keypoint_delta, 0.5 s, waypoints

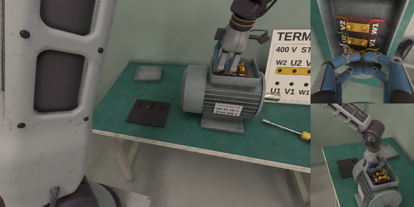R 199 306 493, -11 97 21, -15 19 -97, 5, tips 19 -11 131, 18 10 130, -18 6 129, -18 -6 129. Base. Camera 535, -5 68 73, 100 7 0

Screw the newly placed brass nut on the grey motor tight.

R492502505526501499514499513t500504498i500493497m500497498r500503499 B500500500
